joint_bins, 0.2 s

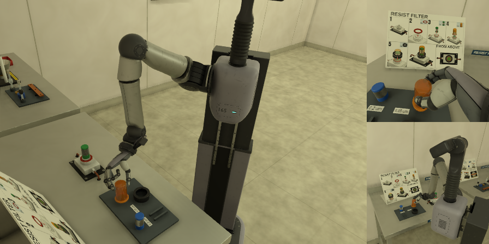R joints 133 33 -20 128 -25 55 49, 448 -293 83, 53 45 -72, 65 -76 0, 33, tips 13 15 104, 20 61 105, 5 61 105, -8 35 48. Torso joints 834. Base. Camera 1086 56 776, -83 -20 -52, -27 96 7

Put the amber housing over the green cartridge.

140 124 123 133 127 123 130 59 128 128 128 128 128 128 128 128 128 128 128 128 128 128 128 128
